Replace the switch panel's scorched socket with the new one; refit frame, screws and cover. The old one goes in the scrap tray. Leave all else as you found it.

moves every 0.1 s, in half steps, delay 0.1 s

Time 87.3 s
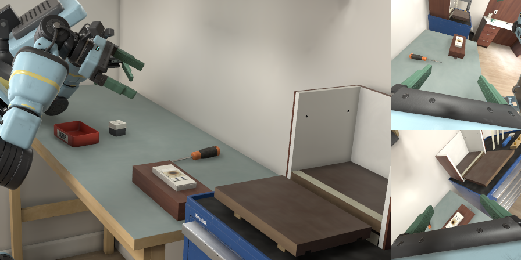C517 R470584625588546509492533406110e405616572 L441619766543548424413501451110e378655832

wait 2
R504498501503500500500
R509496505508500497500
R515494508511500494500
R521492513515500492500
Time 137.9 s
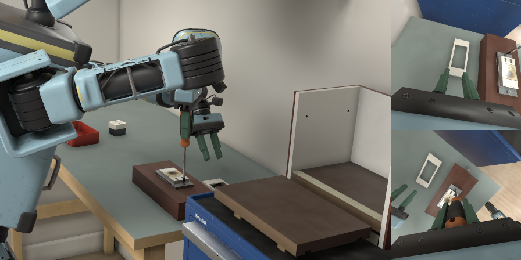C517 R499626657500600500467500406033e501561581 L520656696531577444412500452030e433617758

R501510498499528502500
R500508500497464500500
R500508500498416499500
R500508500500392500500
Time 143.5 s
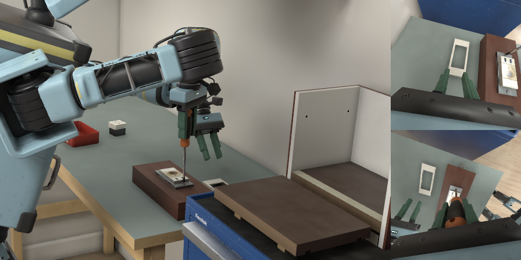C517 R499627657500600500442500419033e500558581 L520656697531577444412500452030e433617758

R500508500498432499500
R500508500500400500500
R500508500500384500500
R500508500500378500500
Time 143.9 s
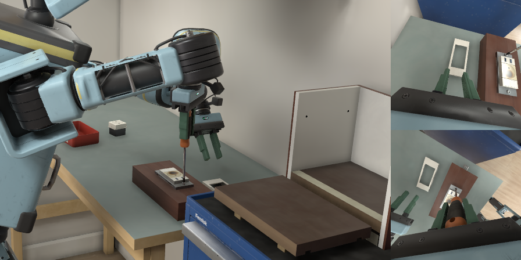C517 R499627657500600500474500403033e501561581 L520656697531577444412500452030e433617758

R500508500500378500500e506520500
R500508500499378502500e504516501
R500508500499376502500e504518501
R497508500500376500500
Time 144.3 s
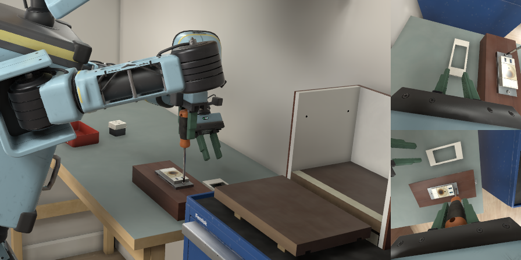C517 R499627658500600500559500419033e502564581 L520656696531577444412500452030e433617758

R498508499500378500500
R498508499500378500500
R498508499499378502500
R498508499499376502500e503514500
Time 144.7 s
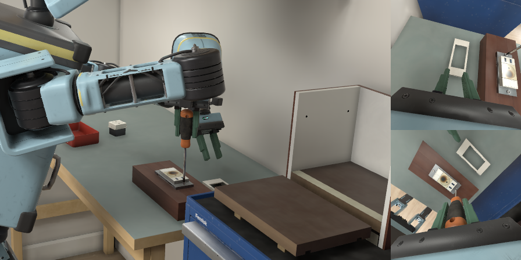C517 R499627658500600500600500496033e503568581 L520656697531577444412500452030e432617758

R498508496499378502500e503512500
R498508496499378502500e503514500
R498508496499378502500
R498508496499376502500
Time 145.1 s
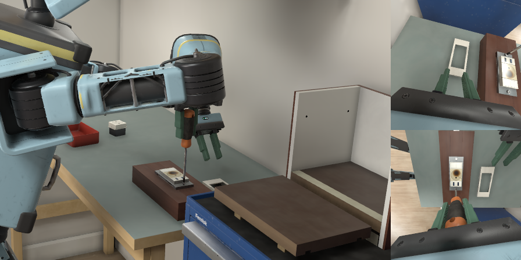C517 R499627658500600500574500567033e504571581 L520656697531577444412500452030e433617758

R501508496499378502500
R501508496499380502500
R501508496497382500500e501510498
R500508497497384500500e502506501
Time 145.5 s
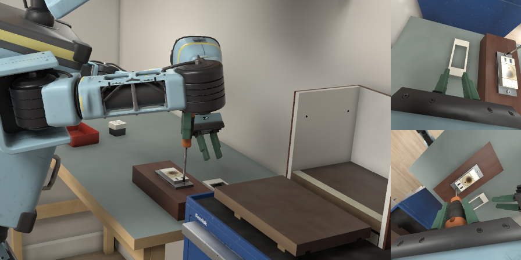C517 R499627658500600501483499598033e504574580 L520656697531577444412500452030e432617758

R501508496497388500500e502510501
R503508497497402500500e502512501
R503508497499424502500e501512498
R501508498497458500500e502506501
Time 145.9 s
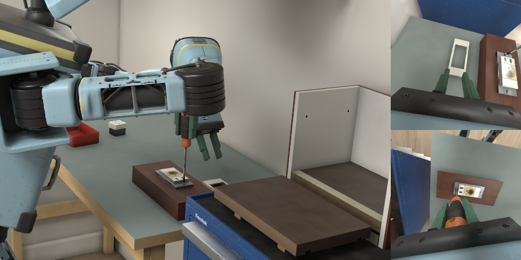C517 R499627657500600500418500557033e504575580 L520656697531577444412500452030e433617758

hold
R500508497
hold
R501506496499508502500
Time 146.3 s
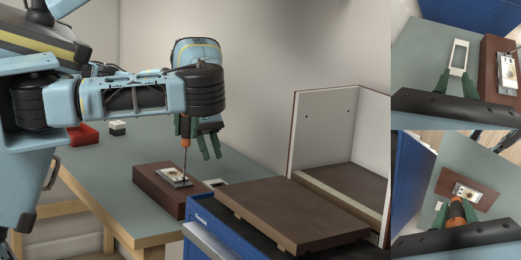C517 R499627657500600500409500541033e504576580 L520656697531577444412500452030e433617758

R500500497499536502500
R498494499497568500500
R498494499497592500500
R498496499497608500500
